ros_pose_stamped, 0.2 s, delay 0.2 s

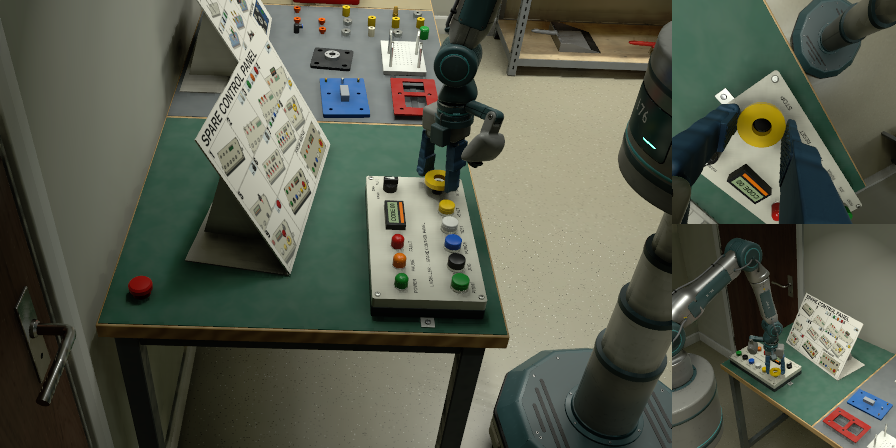R 506 -25 79, -6 9 -99, -56 82 11, 54. Base. Camera 871 1071 911, -10 -76 -64, -99 10 4
pose: {position: {x: 0.5061, y: -0.0252, z: 0.0793}, orientation: {x: 0.291, y: -0.955, z: -0.052, w: 0.015}}
gripper: {position: 0.0539}
base: {forward: 0.0000, left: 0.0000, turn_left: 0.000}

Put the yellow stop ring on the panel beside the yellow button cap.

pose: {position: {x: 0.5068, y: -0.0250, z: 0.0684}, orientation: {x: 0.292, y: -0.955, z: -0.052, w: 0.015}}
gripper: {position: 0.0442}
